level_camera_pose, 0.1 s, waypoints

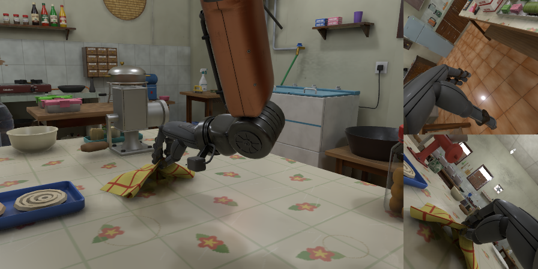R -78 178 591, -46 80 39, -62 -60 50, 0, tips 12 32 104, 18 44 106, 3 45 105, -10 38 102. L -58 -10 -228, 0 100 0, 82 0 57, 81, tips 13 10 103, 18 -89 104, 3 -89 105, -11 -90 102. Camera 232, 0 21 98, 100 -1 0
R480545398454580539438440550000t500500500i500500500m500500500r500500500 L485497193500600500582500557081t500500500i500500500m500500500r500500500

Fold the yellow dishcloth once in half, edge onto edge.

R491551389450576541441435548000t500502500i500499499r500502500 L486497193
